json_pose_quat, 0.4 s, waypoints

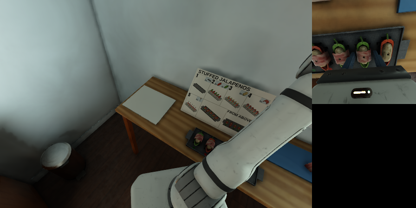R 191 -317 847, 0 0 -100, -69 -72 0, 55. Base. Head -9 48. Camera 1 137 1568, 65 -11 -75, -16 -99 0
{"arm": {"position": [0.191, -0.317, 0.847], "rotation": [0.001, 0.927, -0.374, -0.002], "gripper": 0.055}, "base": [0.000, 0.000, 0.000], "head": [-0.160, 0.846]}

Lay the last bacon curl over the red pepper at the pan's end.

{"arm": {"position": [0.181, -0.349, 0.901], "rotation": [0.001, 0.942, -0.335, 0.001]}}
